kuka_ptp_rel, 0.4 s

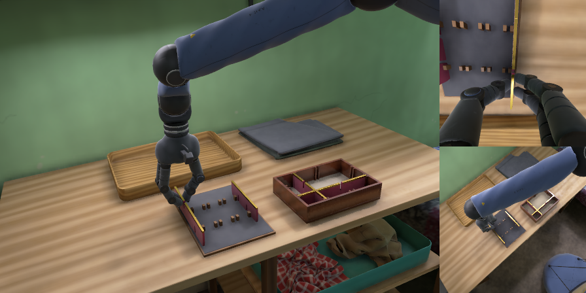R joints 104 -21 -118 65 -61 25 80, 748 390 54, 0 5 -100, -16 99 5, 2, tips 0 -14 177, 15 11 179, -15 11 179. Torso joints 626. Camera -89 454 579, 89 -19 -43, -23 -97 -6

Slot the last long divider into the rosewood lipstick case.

PTP_REL {A1 0.75, A2 0.16, A3 0.57, A4 0.22, A5 -0.54, A6 0.43, A7 -0.06}
GRIP(0.0)
SET_thumb({thumb_x 0.0, thumb_y 21.7, thumb_z -9.7})
SET_index({index_x 0.0, index_y -15.4, index_z -7.1})
SET_middle({middle_x 0.0, middle_y -11.5, middle_z -5.9})
